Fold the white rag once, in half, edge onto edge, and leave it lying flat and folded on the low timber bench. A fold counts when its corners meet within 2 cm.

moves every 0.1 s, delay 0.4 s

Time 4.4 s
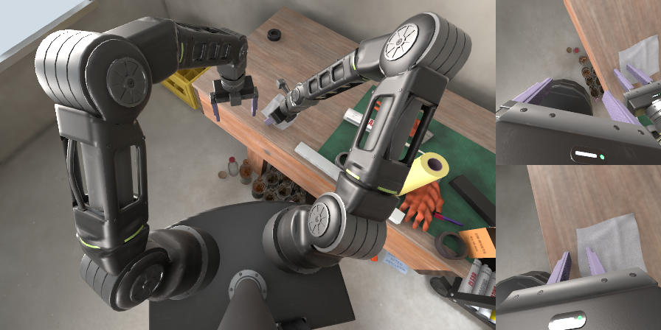C567 R523699383470591530570500572034e568567323 L490665364500600500599500516110e455554300

hold
hold
R500502499
R500502499500501500466
hold
R500501498
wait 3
R499502498
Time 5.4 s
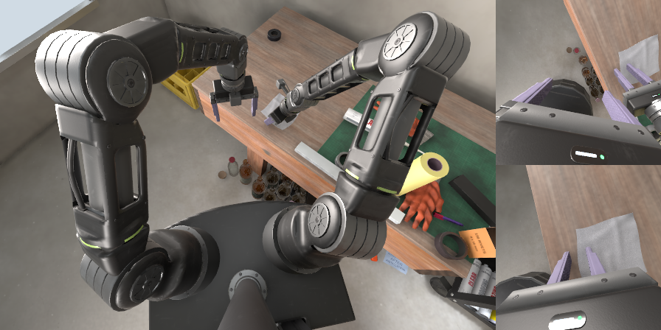C567 R523699384470590531570499571024e567567323 L490665364500600500599500516110e455554300

hold
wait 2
R500497500498499501500
R501492502496499503500
R505486506495500504500
R508483509494500505500 L500499499
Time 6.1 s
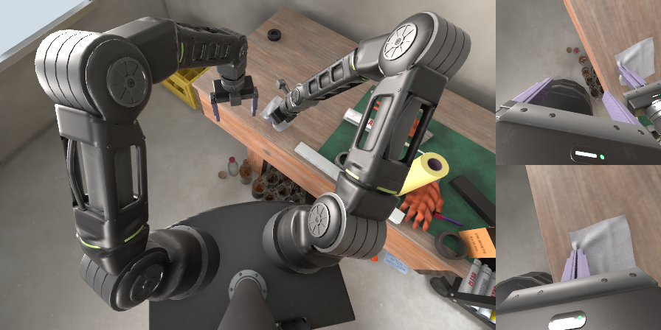C567 R523699384470590530570500571002e567567323 L490665364500600500599500516110e455554300

R510485511494500506500
R512489513494500507500
R513493514494500507500
R514495515494500506500
R514498515494501506500
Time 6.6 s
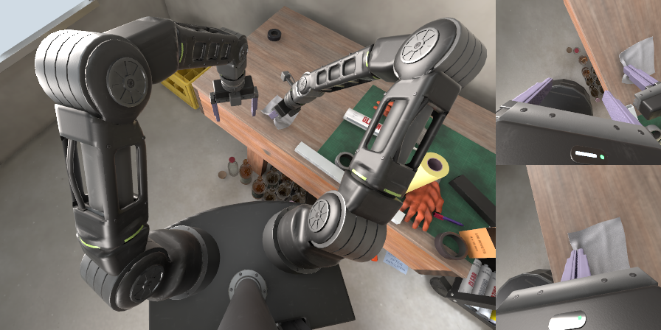C567 R526694387464591522570510571002e578570320 L490665364500600500599500516110e455554299

R514501515495501506500
R513504515495500505500
R513506515495500505500
R512507513495500505500
R510507510496500504500
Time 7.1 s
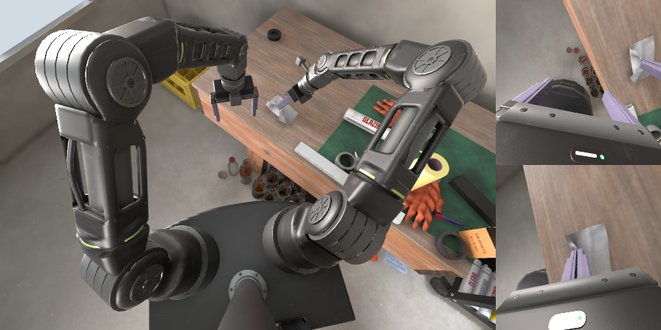C567 R534691395453588512568527568002e585581322 L490665364500600500599500516110e455554299

R507506507497500503500
R505505505498501502500
hold
R500500500500500500500
hold
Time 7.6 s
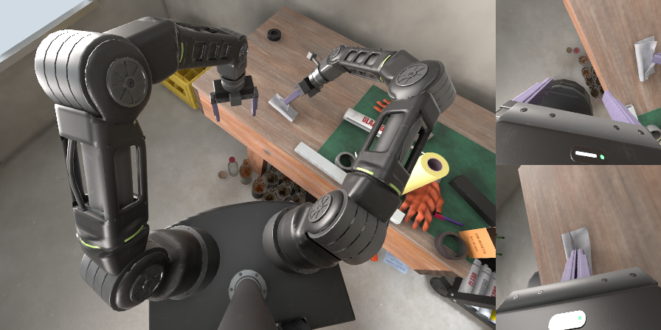C567 R541695402445584504565539566002e585595327 L490665364500600500599500516110e455554299

hold
hold
hold
R500499499500500500512
hold
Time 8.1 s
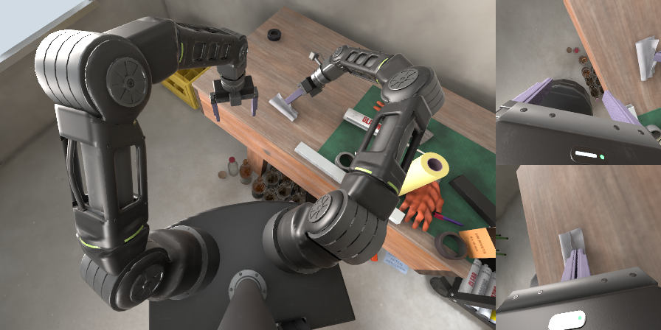C567 R542696403444583503564541565002e585597328 L490665364500600500599500516110e455554299

hold
hold
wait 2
R500498500
R504495504
R508492509500500499540
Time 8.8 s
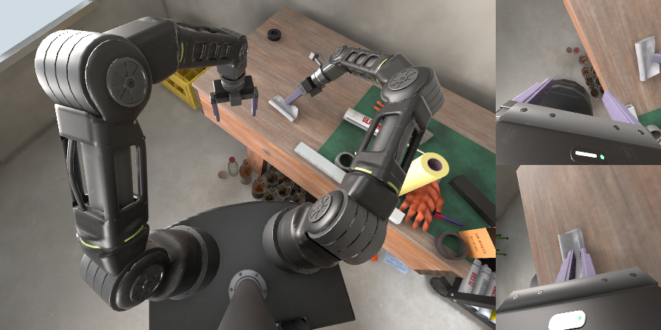C567 R542696403444583503564541565014e585597328 L490665364500600500599500516110e455554299

R512486512503500497540
R513479513506500495540
R510473511508500493540
R506471506508500492540
R503471502507501492540
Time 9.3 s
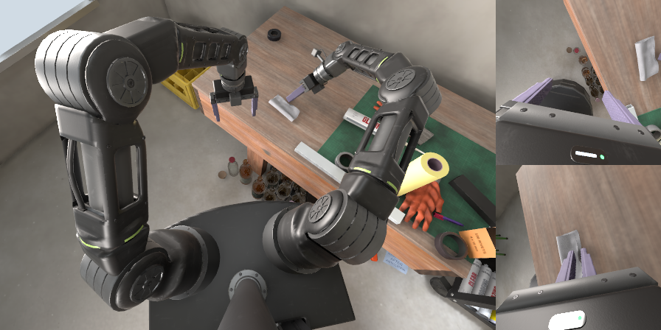C567 R545693407446584504565539565015e584597328 L490665364500600500599500516110e455554299

R501474500506501494538
R500480499505500496500
R499486499503500497500
R498492499
hold
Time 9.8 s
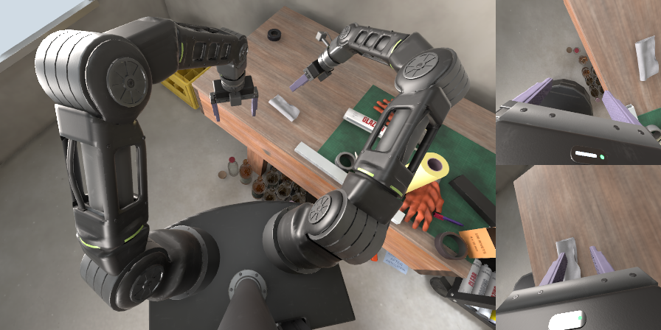C567 R549679410457589517570521569060e584581323 L490665364500600500599500516110e455554299

R500499499
hold
hold
hold
hold
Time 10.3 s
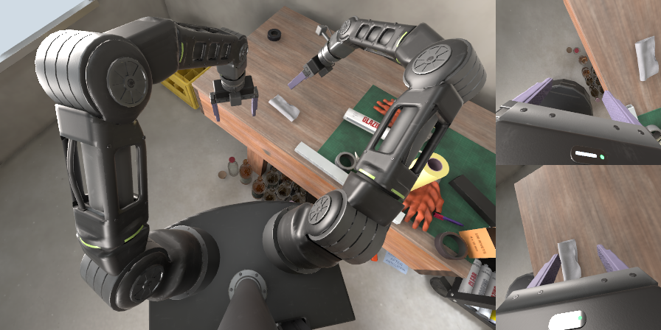C567 R549675410460590519570517569080e583577321 L490665364500600500599500516110e455554299

hold
hold
hold
hold
hold
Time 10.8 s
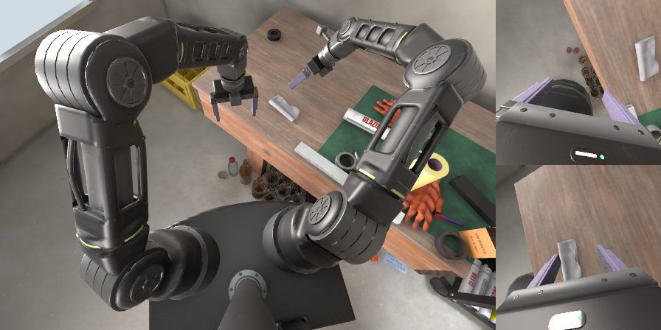C567 R549675410460590519570517569080e583577321 L490665364500600500599500516110e455554299

done
